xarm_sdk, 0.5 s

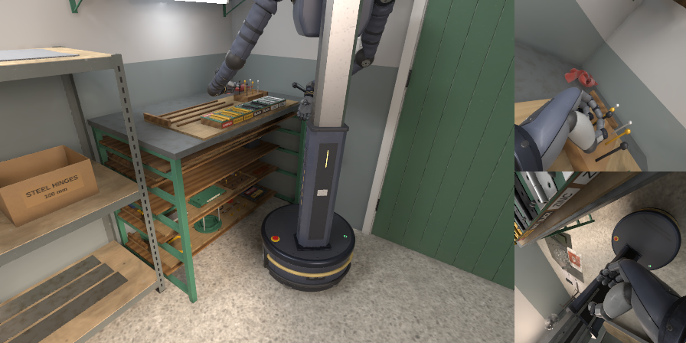R 179 45 895, -97 21 8, -1 32 -95, 45, tips 15 17 124, 21 77 125, 4 77 125, -12 78 122, -27 80 109. L 501 367 965, 33 -94 -10, -94 -33 0, 0, tips 17 -36 106, 19 -51 108, 6 -43 72, -10 -41 65, -21 -39 58. Base. Camera -1298 386 1314, 88 -6 -46, -7 -100 1
right.set_servo_cartesian([179.0, 45.5, 895.5, -85.3, -18.2, 76.5])
right.set_gripper_position(400)
right.move_thumb(15.1, 16.6, 124.3)
right.move_index(21.0, 76.9, 125.5)
right.move_middle(4.0, 76.7, 125.2)
right.move_ring(-12.4, 77.6, 121.7)
right.move_little(-27.3, 79.8, 109.4)
left.set_servo_cartesian([501.5, 367.2, 964.9, 179.0, -84.1, -69.4])
left.set_gripper_position(0)
left.move_thumb(17.4, -35.8, 106.1)
left.move_index(19.2, -51.0, 107.6)
left.move_middle(6.4, -43.3, 72.1)
left.move_ring(-9.6, -40.7, 64.8)
left.move_little(-21.1, -39.3, 58.2)
base.move(0.0, 0.0, 0.0)

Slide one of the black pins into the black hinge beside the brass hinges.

right.set_servo_cartesian([178.8, 45.4, 895.5, -85.3, -18.2, 76.5])
right.set_gripper_position(401)
right.move_thumb(15.1, 15.8, 124.4)
right.move_index(21.0, 77.7, 125.6)
right.move_middle(4.1, 76.4, 125.2)
right.move_ring(-12.5, 77.4, 121.7)
right.move_little(-27.3, 79.6, 109.4)
left.set_servo_cartesian([493.3, 365.1, 1018.9, 181.5, -80.2, -71.3])
left.move_thumb(18.4, -45.7, 101.3)
left.move_index(21.2, -43.4, 102.8)
left.move_middle(6.5, -43.4, 66.5)
left.move_ring(-10.5, -40.6, 59.1)
left.move_little(-20.6, -39.2, 53.6)
base.move(0.0, 0.1, 0.0)
